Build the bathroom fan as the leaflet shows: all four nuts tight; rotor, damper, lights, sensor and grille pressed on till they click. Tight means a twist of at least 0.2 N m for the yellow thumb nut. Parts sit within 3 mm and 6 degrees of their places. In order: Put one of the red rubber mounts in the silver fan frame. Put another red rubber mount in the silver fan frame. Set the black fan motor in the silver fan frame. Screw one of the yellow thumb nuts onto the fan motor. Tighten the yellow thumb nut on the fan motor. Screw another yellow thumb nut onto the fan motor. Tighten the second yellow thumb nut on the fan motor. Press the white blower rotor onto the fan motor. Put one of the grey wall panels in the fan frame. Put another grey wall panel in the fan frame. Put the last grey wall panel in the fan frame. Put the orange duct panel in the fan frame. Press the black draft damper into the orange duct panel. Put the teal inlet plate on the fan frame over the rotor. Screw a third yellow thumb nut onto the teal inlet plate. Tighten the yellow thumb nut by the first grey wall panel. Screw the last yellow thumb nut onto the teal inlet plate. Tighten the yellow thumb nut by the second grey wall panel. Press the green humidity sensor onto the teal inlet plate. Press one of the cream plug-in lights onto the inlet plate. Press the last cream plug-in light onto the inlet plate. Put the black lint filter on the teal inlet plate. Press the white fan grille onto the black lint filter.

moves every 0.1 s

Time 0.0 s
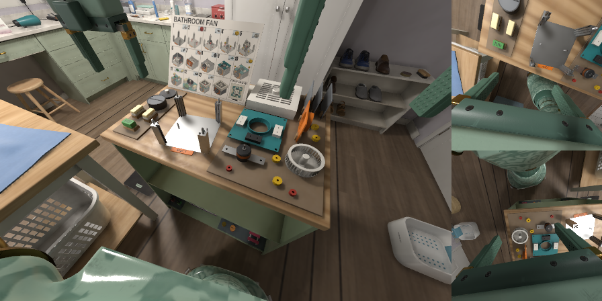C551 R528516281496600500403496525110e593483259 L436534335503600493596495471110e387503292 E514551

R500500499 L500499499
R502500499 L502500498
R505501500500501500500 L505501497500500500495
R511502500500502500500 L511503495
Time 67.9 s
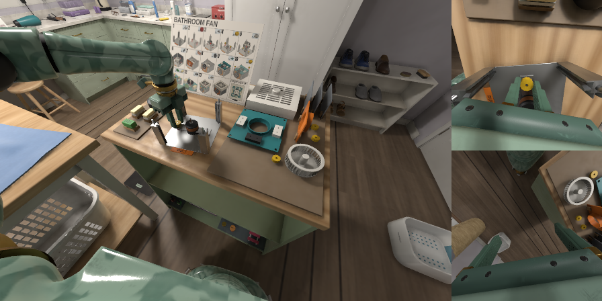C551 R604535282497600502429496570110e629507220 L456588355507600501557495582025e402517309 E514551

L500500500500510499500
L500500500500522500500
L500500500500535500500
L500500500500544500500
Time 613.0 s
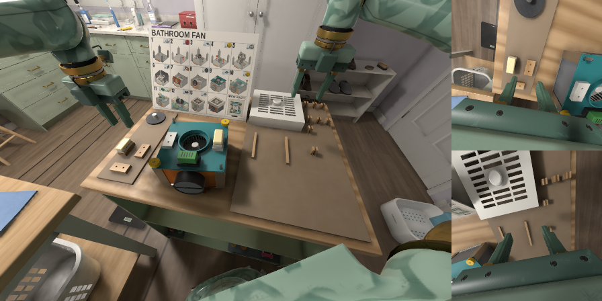C550 R557556352504600500598496478060e607515301 L424564326503600493597495476039e393508266 E483550

L469529506
L474532505
L481531503
L490527500
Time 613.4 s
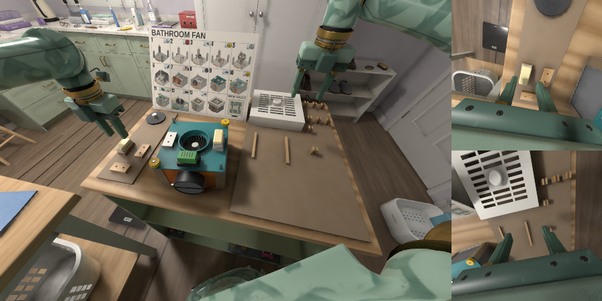C550 R557556352504600500598496478060e607515301 L413578328503600492597495476039e389517265 E483550

L496523499
L499516499
L499509500
L500504500
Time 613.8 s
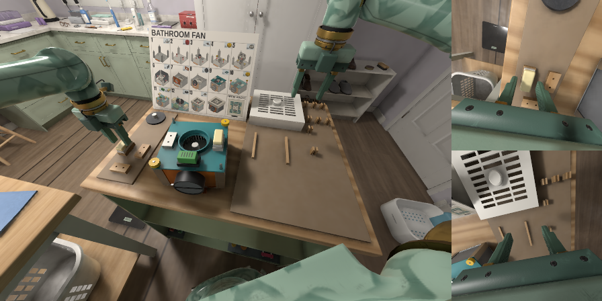C550 R557556352504600500598496478060e607515301 L412584328502600493597496476039e388522265 E483550

hold
hold
hold
L500499499
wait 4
L500501500
L500504500500500500496
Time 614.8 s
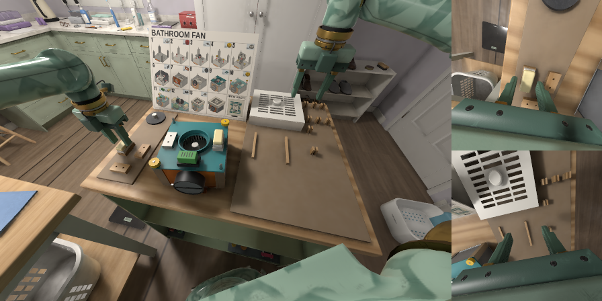C550 R557556352504600500598496478060e607515301 L412585328503600493597496476039e388522265 E483550

L501508499
L501511499500500500497
L500509499
L500506499
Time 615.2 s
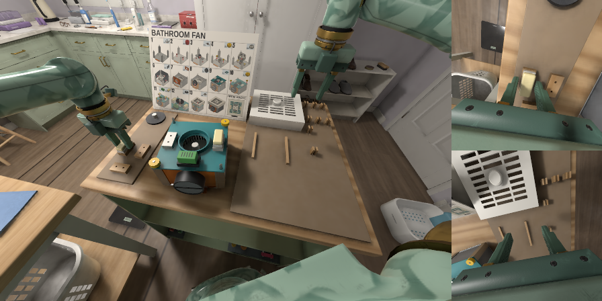C550 R557556352504600500598496478060e607515301 L412589328503600493597496476034e388524266 E483550

L500502499
hold
hold
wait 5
L500500500500500500466
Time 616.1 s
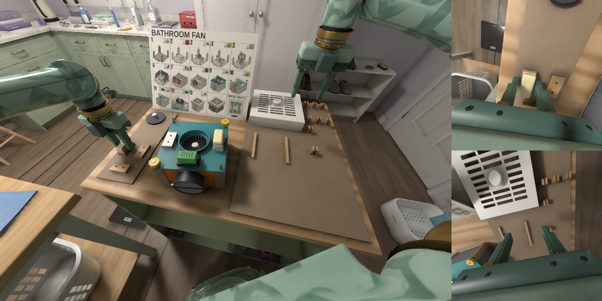C550 R557556352504600500598496478060e607515301 L412590328503600493597496476034e388524266 E483550

hold
hold
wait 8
L500497499
L500493500
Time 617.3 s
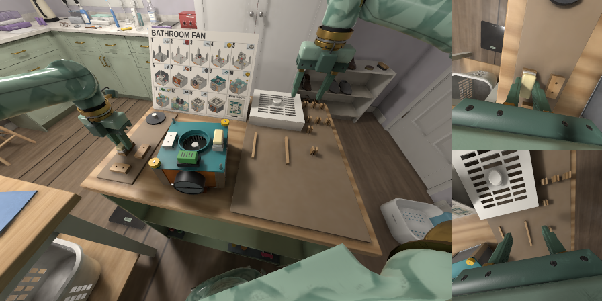C550 R557556352504600500598496478060e607515301 L412589328503600493597496476023e388524266 E483550

L500485500e501489499
L501478499
L505470498500499500500
L509464497500498500500
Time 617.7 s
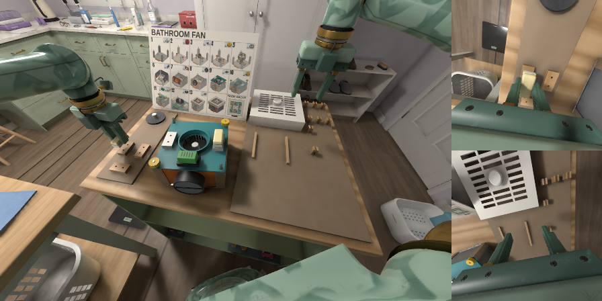C550 R557555352504600500598496478060e607515301 L413581328503600493597496477023e388519265 E483550

L512461497500497500500
L514462497500497500500
L518465496500497500500
L523468495500497500500
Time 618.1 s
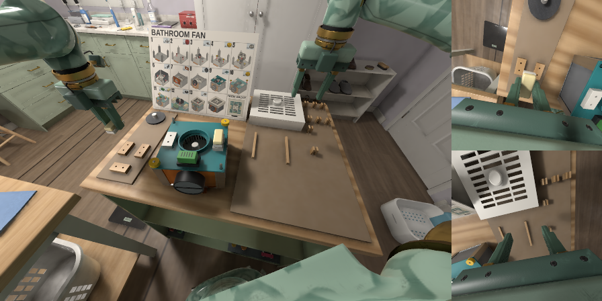C550 R557555352504600500598496478060e607515301 L419565327503600494598496481023e391510264 E483550

L530477492499497500500
L536486490499497500500
L539494489500497500500
L539497488500497500500
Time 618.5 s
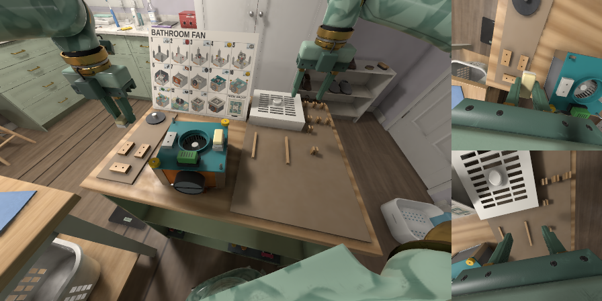C550 R557555352504600500598496478060e607515301 L434558323503600493599496485023e396503266 E483550

L539497487500497499500
L538497488500497499500
L537499489500497500500
L536504491500498500500
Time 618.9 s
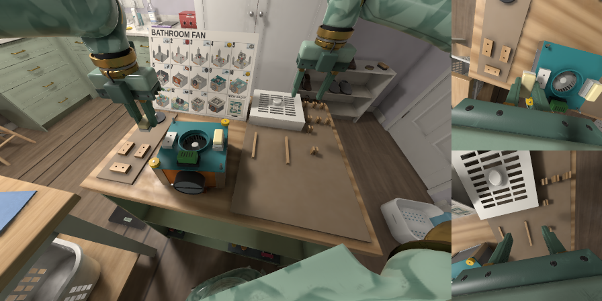C550 R557555352504600500598496478060e607515301 L450558318503600493599496490023e403499268 E483550

L528510494
L518515497e509503507
L508514499500500499500
L502510500
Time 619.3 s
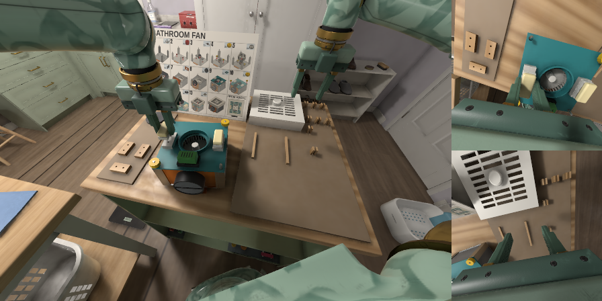C550 R557556352504600500598496478060e607515301 L458563317503600493600496491023e407500271 E483550

L500505500
hold
hold
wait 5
L500501500
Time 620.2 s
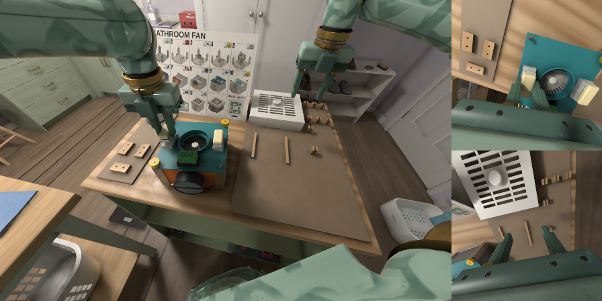C550 R557556352504600500598496478060e607515301 L458565317504600493599496491023e407501272 E483550

L501503500
L501503500
L501503499
hold
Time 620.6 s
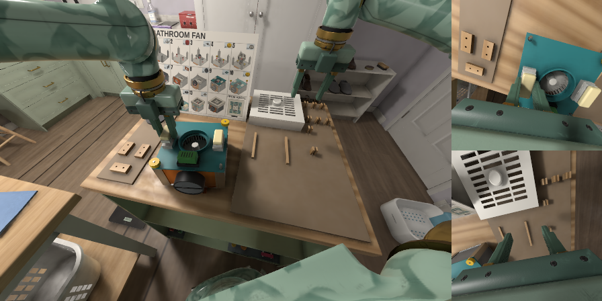C550 R557556352504600500598496478060e607515301 L459566318503600493599496491023e407502272 E483550

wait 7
L500501499
L500502499
L500503499
L500503500
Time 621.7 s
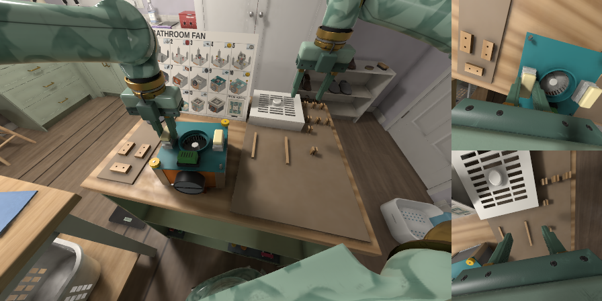C550 R557556352504600500598496478060e607515301 L459567318504600494599496491023e407502272 E483550

L500504500
L500504500
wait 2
L500504500
L500506500
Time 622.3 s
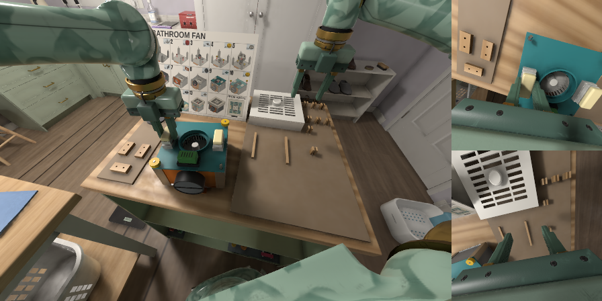C550 R557556352504600500598496478060e607515301 L459567318504600493599496491023e407502273 E483550

L500507500
L501507500
L501506499
L501507499
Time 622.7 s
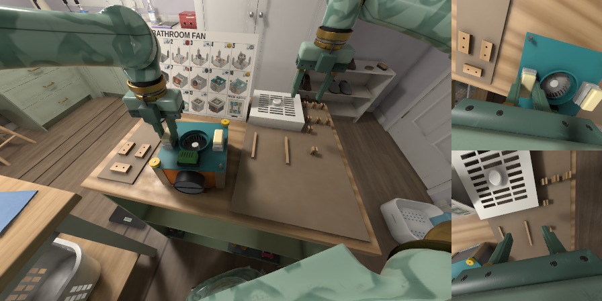C550 R557556352504600500598496478060e607515301 L459568318503600494599496491023e407503273 E483550

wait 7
L500509499
L500510499
L500511499
L500513499
hold
hold
L500511500
L500508500
L500506500
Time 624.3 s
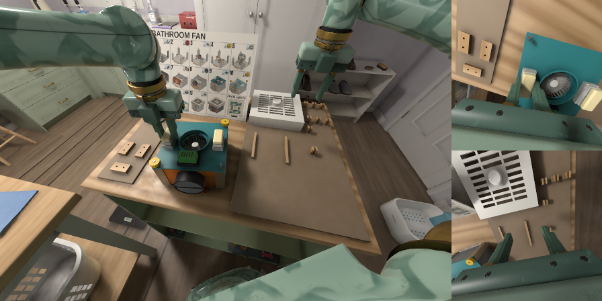C550 R557556352504600500598496478060e607515301 L459568318504600494599496491023e407503273 E483550

L500503500
L500502500
L500500500
L500499500
L500498500
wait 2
